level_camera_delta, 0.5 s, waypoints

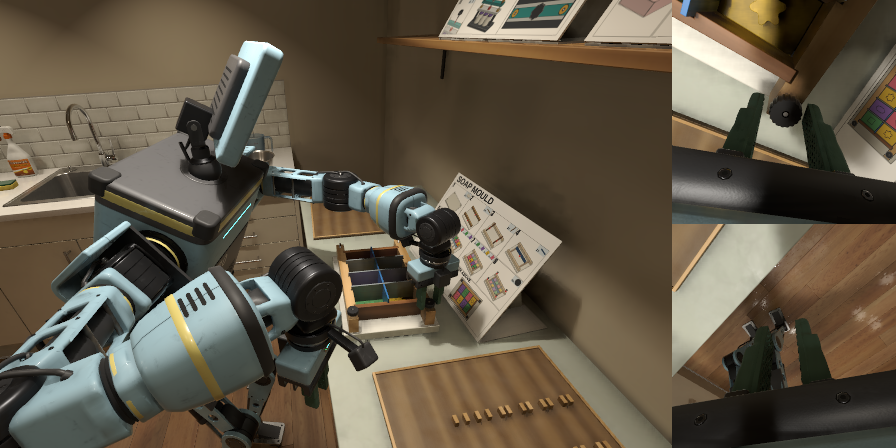R -50 474 328, 0 100 0, -38 0 -92, 22. L 200 585 634, -1 100 0, 92 1 39, 36. Base. Camera 674, -2 49 87, 100 4 0

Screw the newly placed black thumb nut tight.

R500500500500500500500 L501500501499610499464 B500500500
